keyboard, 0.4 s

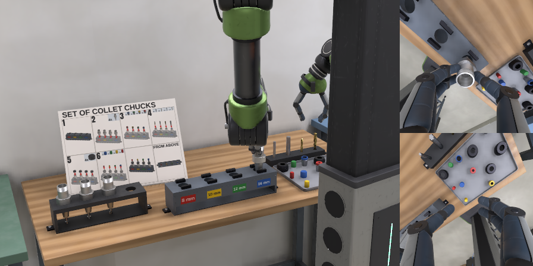R 360 637 1852, 0 100 0, 98 0 -18, 43, tips 0 -31 146, 12 29 147, -12 29 147. L 172 711 1766, -2 100 -3, 47 3 88, 22, tips 0 20 145, 12 -18 147, -12 -19 147. Base. Camera 1690, -1 35 94, 100 3 0

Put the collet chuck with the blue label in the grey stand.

R> x1 L> a3 f7 w2 q1 x15
